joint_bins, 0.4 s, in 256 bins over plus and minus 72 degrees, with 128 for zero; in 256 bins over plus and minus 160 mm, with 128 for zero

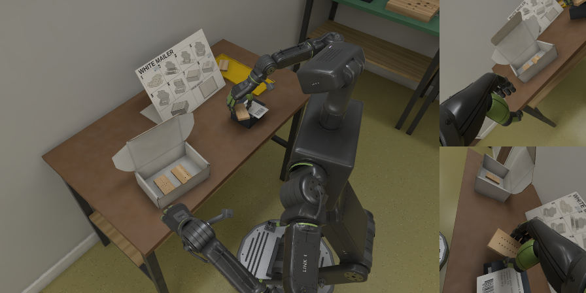R joints 95 86 -99 132 80 -51 13, 371 -261 983, -1 0 -100, 80 59 -1, 44, tips 14 17 124, 21 77 125, 4 77 125, -13 77 121, -28 74 109. L joints 124 108 -113 128 100 -58 -15, 354 349 1041, 14 -10 -98, -81 57 -17, 46, tips 15 -16 124, 21 -77 125, 4 -77 125, -13 -78 121, -27 -79 109. Torso joints 438. Base. Camera 66 769 1984, 24 -61 -76, -93 -36 0

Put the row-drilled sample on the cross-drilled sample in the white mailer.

128 94 124 125 113 129 153 78 128 128 128 128 128 128 128 128 128 128 128 128 128 128 128 128 128 128 128 128 128 128 121 128 128 128 128 128 128 128 128 128 128 128 128 128 128 128 127 128 128 128
